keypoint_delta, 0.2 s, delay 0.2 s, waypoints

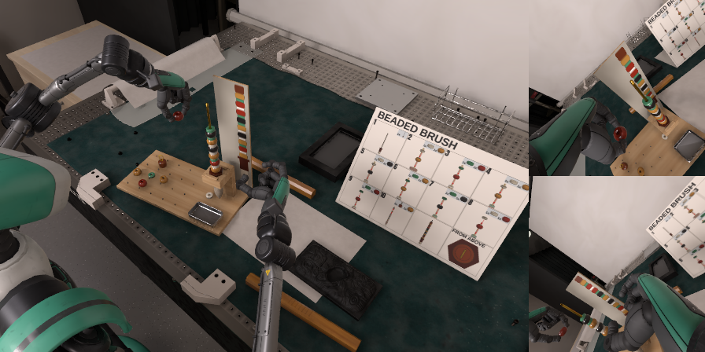R -32 631 632, -66 0 75, 75 0 66, 28, tips 16 17 107, 16 77 108, 6 44 74, -10 40 66, -22 39 60. L -220 593 789, 0 100 0, -70 0 -72, 11, tips 15 -29 124, 15 -66 125, 7 -45 63, -10 -42 56, -22 -41 51. Base. Camera 1706, 0 72 70, 100 1 0

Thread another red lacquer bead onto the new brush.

R500500501499501499499502499t500500500i500500500m500500499r500500500l500500500 L528424486506501508492501491t501490497i502510498m500500500r500500500l501501501 B500500500
